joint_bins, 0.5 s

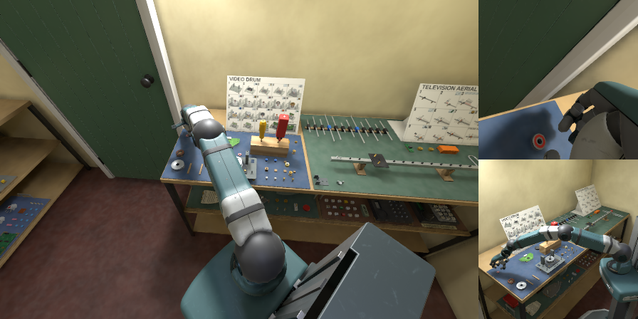R joints 19 68 49 25 0, 802 -235 23, 1 0 -100, 95 -32 1, 16, tips 17 25 106, 17 68 108, 6 43 74. Torso joints 571. Base. Head -43 49. Camera -3 120 735, 49 -45 -75, -68 -73 0

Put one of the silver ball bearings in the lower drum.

126 135 121 128 128 41 128 128 128 128 128 128 128 128 128 128 128 128 128 128 128
